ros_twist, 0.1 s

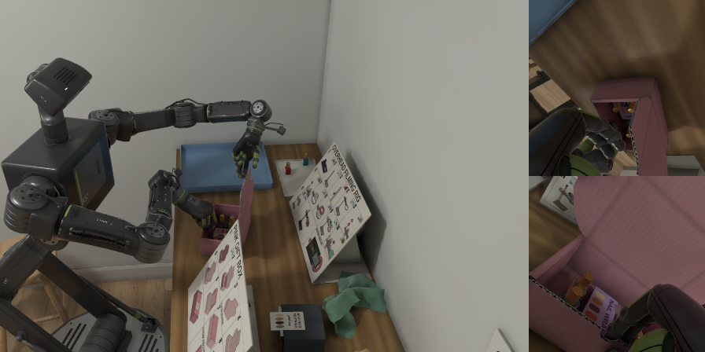R 397 153 53, 19 0 -98, 98 1 19, 0, tips 15 39 123, 23 51 125, 5 52 124, -10 43 56, -22 42 51. L 514 291 208, 21 -95 -25, 57 -9 82, 48, tips 15 -15 124, 24 -78 125, 7 -78 126, -10 -40 66, -21 -40 59. Base. Camera 781 -1108 1142, -13 82 -56, 99 17 3

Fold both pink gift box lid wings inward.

right_twist: {linear: {x: 0.000, y: 0.000, z: 0.000}, angular: {x: 0.00, y: 0.00, z: 0.00}}
right_gripper: {position: 0.000}
right_thumb: {thumb_x: 0.000, thumb_y: 0.000, thumb_z: 0.000}
right_index: {index_x: 0.000, index_y: 0.000, index_z: 0.000}
right_middle: {middle_x: 0.000, middle_y: 0.000, middle_z: 0.000}
right_ring: {ring_x: 0.000, ring_y: 0.000, ring_z: 0.000}
right_little: {little_x: 0.000, little_y: 0.000, little_z: 0.000}
left_twist: {linear: {x: 0.013, y: -0.088, z: -0.014}, angular: {x: 0.00, y: 0.00, z: 0.00}}
left_gripper: {position: 0.048}
left_thumb: {thumb_x: 0.000, thumb_y: 0.000, thumb_z: 0.000}
left_index: {index_x: 0.000, index_y: 0.000, index_z: 0.000}
left_middle: {middle_x: 0.000, middle_y: 0.000, middle_z: 0.000}
left_ring: {ring_x: 0.000, ring_y: 0.000, ring_z: 0.000}
left_little: {little_x: 0.000, little_y: 0.000, little_z: 0.000}
cmd_vel: {linear: {x: 0.000, y: 0.000}, angular: {z: 0.00}}
